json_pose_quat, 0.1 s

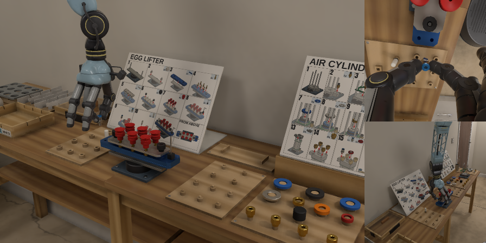R 615 154 929, -5 0 -100, -100 -5 5, 8, tips 0 -17 176, 30 95 176, 0 15 178, -30 95 176. Base. Camera -279 -722 1381, 79 50 -36, 53 -85 -1
{"arm": {"position": [0.615, 0.154, 0.929], "rotation": [0.017, 0.724, -0.690, -0.016], "gripper": 0.008, "thumb": [0.000, -0.017, 0.176], "index": [0.030, 0.095, 0.176], "middle": [0.000, 0.015, 0.178], "ring": [-0.030, 0.095, 0.176]}, "base": [0.000, 0.000, 0.000]}

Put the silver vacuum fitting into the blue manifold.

{"arm": {"position": [0.603, 0.135, 0.929], "rotation": [0.019, 0.723, -0.690, -0.017], "gripper": 0.000, "thumb": [0.000, -0.010, 0.173], "index": [0.030, 0.096, 0.176], "middle": [0.000, 0.003, 0.174]}}
